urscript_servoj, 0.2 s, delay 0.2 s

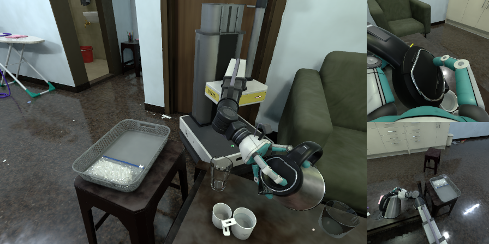R joints 39 88 89 72 -53 41, 763 -339 231, 95 20 -24, 6 -87 -49, 90, tips 0 -67 145, 13 13 141, -55 50 143. Torso joints 231. Camera 979 -726 625, -78 33 -53, 37 93 2
servoj([0.6822, 0.088, 0.089, 1.2625, -0.9176, 0.7187])
rq_move(93)
set_thumb([0.000, -0.067, 0.145])
set_index([0.013, 0.013, 0.141])
set_middle([-0.055, 0.050, 0.143])
set_torso([0.231])

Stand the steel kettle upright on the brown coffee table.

servoj([0.6346, 0.079, 0.079, 1.2256, -0.8443, 0.5094])
rq_move(119)
set_thumb([0.000, -0.024, 0.141])
set_index([-0.008, -0.005, 0.126])
set_middle([-0.011, 0.006, 0.137])
